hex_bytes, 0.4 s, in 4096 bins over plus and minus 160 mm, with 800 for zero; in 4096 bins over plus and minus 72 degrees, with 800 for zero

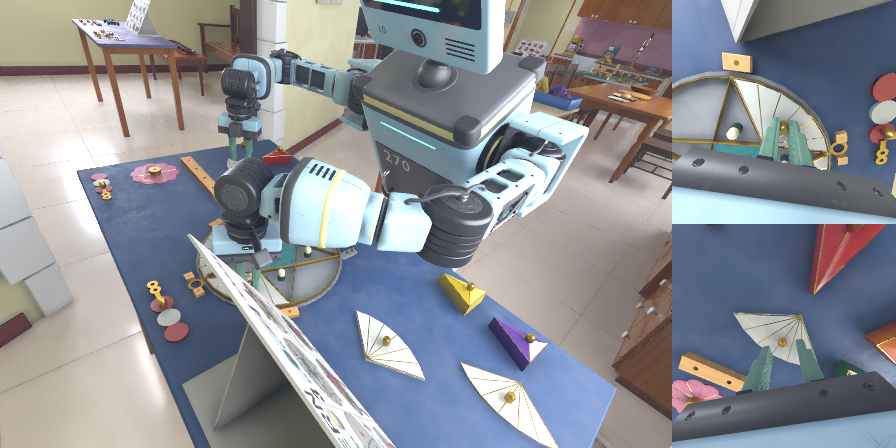R -225 447 910, 0 100 0, 100 0 -10, 34. L -101 468 432, 0 100 0, -97 0 -24, 13. Base. Camera 495, 8 58 81, 99 -14 0

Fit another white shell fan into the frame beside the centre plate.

800800800800800800B18801802831800800800FFF800800800
